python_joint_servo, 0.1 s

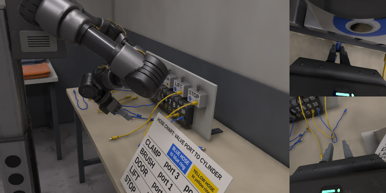R joints 61 30 -123 136 -39 -98 149, 348 -165 196, 69 13 -71, 18 -98 0, 30. L joints 59 25 -98 69 -39 -38 130, 625 239 69, 46 9 -89, 18 -98 -1, 14. Torso joints 941. Base. Camera 155 -1164 687, 24 90 -37, 97 -25 3
right.servo_j([1.058, 0.520, -2.153, 2.382, -0.680, -1.713, 2.606])
right.gripper.move(0.030)
left.servo_j([1.037, 0.436, -1.703, 1.197, -0.672, -0.669, 2.273])
left.gripper.move(0.014)
torso.move(0.941)
base.move(0.000, 0.000, 0.000)

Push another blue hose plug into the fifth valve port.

right.servo_j([1.058, 0.520, -2.152, 2.382, -0.679, -1.714, 2.605])
left.servo_j([1.036, 0.438, -1.703, 1.201, -0.673, -0.671, 2.274])
left.gripper.move(0.030)
